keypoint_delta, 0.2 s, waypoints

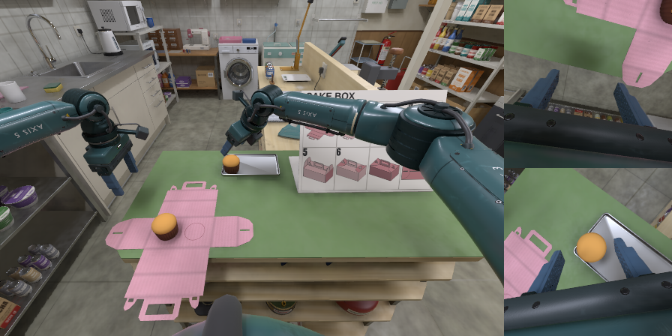R -57 351 537, -45 82 35, 62 0 79, 72. L -344 376 408, 0 100 0, 3 0 -100, 80. Base. Head -6 39. Camera 1341, 0 64 77, 100 0 0

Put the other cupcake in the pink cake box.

R500500500499500500500499500 B500500500
